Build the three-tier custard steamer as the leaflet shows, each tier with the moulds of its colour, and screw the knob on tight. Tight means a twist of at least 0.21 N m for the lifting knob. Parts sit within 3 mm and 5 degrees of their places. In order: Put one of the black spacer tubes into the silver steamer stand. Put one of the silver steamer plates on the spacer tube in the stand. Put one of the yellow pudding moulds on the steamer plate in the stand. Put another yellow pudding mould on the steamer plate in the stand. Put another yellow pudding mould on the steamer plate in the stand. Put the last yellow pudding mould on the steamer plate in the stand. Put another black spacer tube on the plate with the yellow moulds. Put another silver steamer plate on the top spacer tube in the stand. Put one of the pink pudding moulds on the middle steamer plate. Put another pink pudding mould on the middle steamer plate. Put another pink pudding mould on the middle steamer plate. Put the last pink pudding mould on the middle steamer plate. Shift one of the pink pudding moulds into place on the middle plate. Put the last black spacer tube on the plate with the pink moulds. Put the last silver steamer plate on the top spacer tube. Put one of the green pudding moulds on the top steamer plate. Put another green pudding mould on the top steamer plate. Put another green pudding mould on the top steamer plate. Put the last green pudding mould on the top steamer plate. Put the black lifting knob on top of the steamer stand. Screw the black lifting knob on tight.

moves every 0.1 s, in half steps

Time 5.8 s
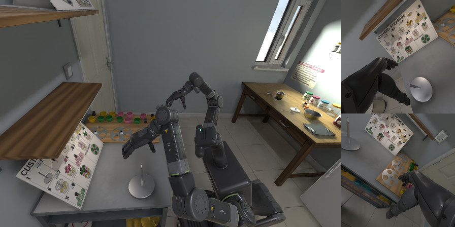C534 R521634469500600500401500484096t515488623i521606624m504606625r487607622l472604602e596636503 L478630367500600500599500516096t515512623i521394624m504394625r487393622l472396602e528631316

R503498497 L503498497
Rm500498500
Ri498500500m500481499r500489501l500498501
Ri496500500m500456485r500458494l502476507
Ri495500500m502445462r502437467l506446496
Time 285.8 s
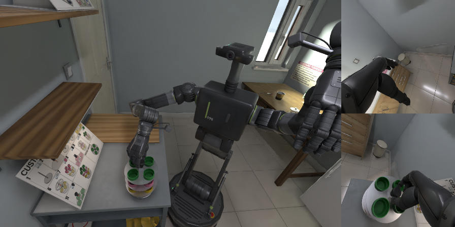C534 R479647366500600501465501406015t516525625i515567626m507545569r490541563l479540556e461630455 L579550319500600500556500583096t515512623i521394624m504394625r487393622l472396602e644560338

Rt502495500i499505500
Rt499496500i500504500
Rt492498500i507502500
Rt484503500i514497500
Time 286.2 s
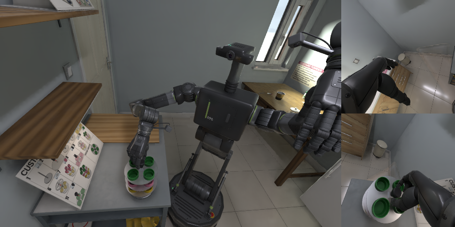C534 R479646365500600501465501406021t515521625i516571626m507545569r490541563l479540556e461630455 L579550319500600500556500583096t515512623i521394624m504394625r487393622l472396602e644560338

Rt482507499i517493499
Rt487509499i512491499
Rt497509500i504491499
Rt505510500i497490499
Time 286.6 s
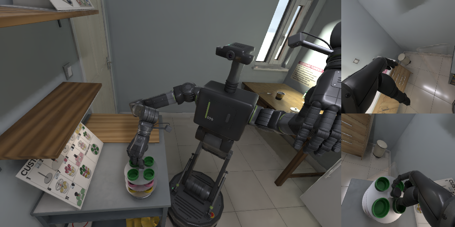C534 R479646365500600501465501406007t498531624i533561625m507545569r490541563l479540556e461630455 L579550319500600500556500583096t515512623i521394624m504394625r487393622l472396602e644560338

Rt508511500i493490498
Rt508506500i494493498
Rt508505500
Rt509504499i494494497
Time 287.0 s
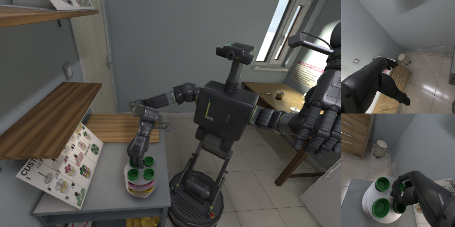C534 R479646365500600501465501406005t501532625i530560625m507545569r490541563l479540556e461630455 L579550319500600500556500583096t515512623i521394624m504394625r487393622l472396602e644560338

Rt510504498i493495497
Rt512504498i492495497
Rt512506498i492494497
Rt512507498i492493498
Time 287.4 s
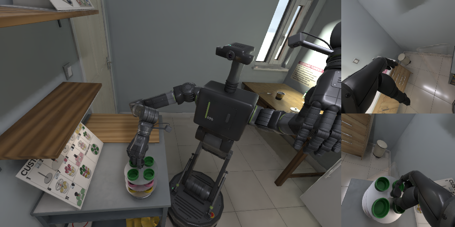C534 R479647365500600501465501406014t509526624i521565625m507545569r490541563l479540556e461630455 L579550319500600500556500583096t515512623i521394624m504394625r487393622l472396602e644560338

Rt511509498i494491498
hold
Rt504499500i497501500
Rt503496500i499504500
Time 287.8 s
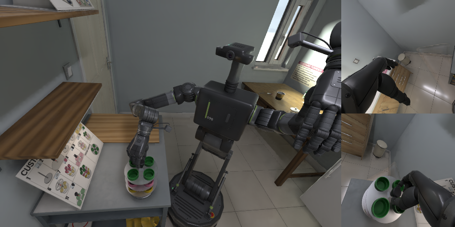C534 R479647366500600501465501406017t516524625i515567626m507545569r490541563l479540556e461630455 L579550319500600500556500583096t515512623i521394624m504394625r487393622l472396602e644560338

Rt502496500i499505500
Rt496497500i504503500
Rt487501500i511499500
Rt482506499i517494499
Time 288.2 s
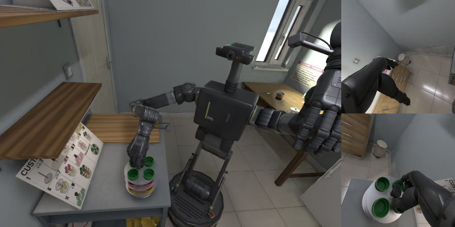C534 R479646365500600501465501406020t509522625i522570626m507545569r490541563l479540556e461630455 L579550319500600500556500583096t515512623i521394624m504394625r487393622l472396602e644560338

Rt484509499i515492499
Rt492509499i507491499
Rt501510500i498491499
Rt508511500i494489498
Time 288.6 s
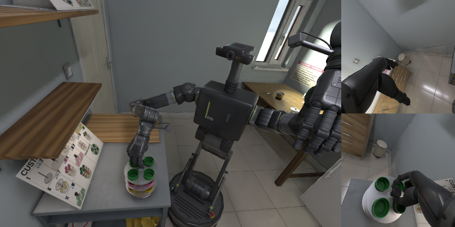C534 R479646365500600501465501406004t499533624i532560625m507545569r490541563l479540556e461630455 L579550319500600500556500583096t515512623i521394624m504394625r487393622l472396602e644560338

Rt509507500i494492498
Rt508503500
Rt508503500i494494498
Rt509503499i493495498
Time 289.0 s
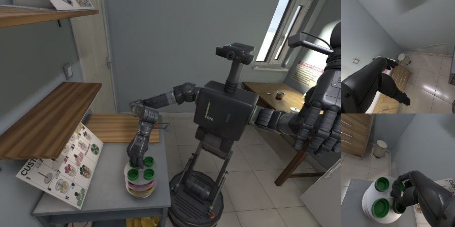C534 R479646365500600501465501406006t502532624i529561625m507545569r490541563l479540556e461630455 L579550319500600500556500583096t515512623i521394624m504394625r487393622l472396602e644560338

Rt511504499i492495498
Rt512505498i492494497
Rt512506498i492493497
Rt511508497i493492497
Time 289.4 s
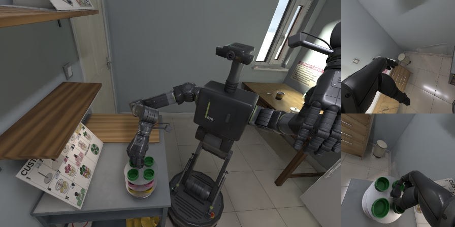C534 R479646365500600501465501406014t510526624i519566625m507545569r490541563l479540556e461630455 L579550319500600500556500583096t515512623i521394624m504394625r487393622l472396602e644560338

Rt510509498
Rt505500500i497501500
Rt504498500i499503500
Rt503496500i499505500
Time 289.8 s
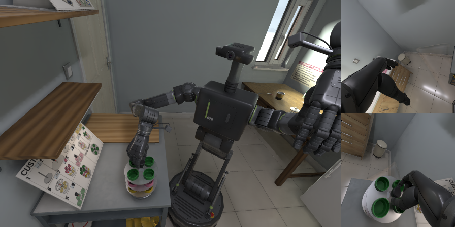C534 R479646366500600501465501406018t517524625i515569625m507545569r490541563l479540556e461630455 L579550319500600500556500583096t515512623i521394624m504394625r487393622l472396602e644560338

Rt498496500i501503500
Rt490499500i508501500
Rt483504500i515496500
Rt483508500i517492500
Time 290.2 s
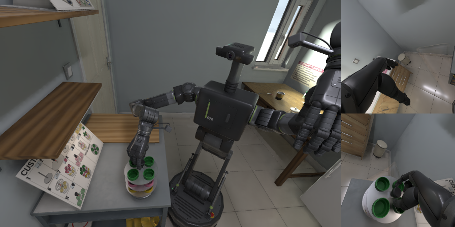C534 R479646365500600501465501406018t504523625i526569625m507545569r490541563l479540556e461630455 L579550319500600500556500583096t515512623i521394624m504394625r487393622l472396602e644560338

Rt489509500i510491500
Rt499510499i502491499
Rt506511499i495490498
Rt508510499i493490497
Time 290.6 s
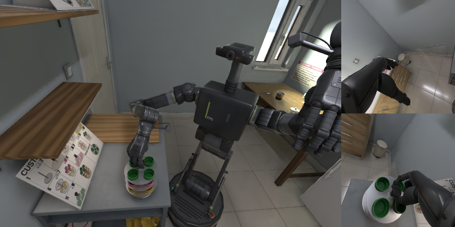C534 R479646365500600501465501406003t500534624i532560625m507545569r490541563l479540556e461630455 L579550319500600500556500583096t515512623i521394624m504394625r487393622l472396602e644560338

Rt507504500i494493498
Rt508503500
Rt509503499i494494497
Rt511504499i493495497
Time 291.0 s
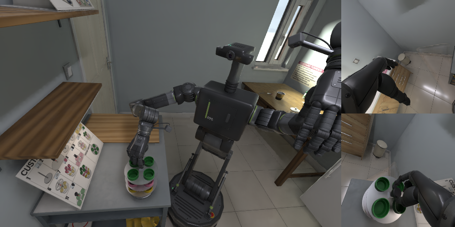C534 R479646365500600501465501406007t503531624i528562625m507545569r490541563l479540556e461630455 L579550319500600500556500583096t515512623i521394624m504394625r487393622l472396602e644560338

Rt512505498i492494497
Rt512506498i492493497
Rt512507498i493492498
Rt511509498i494491498
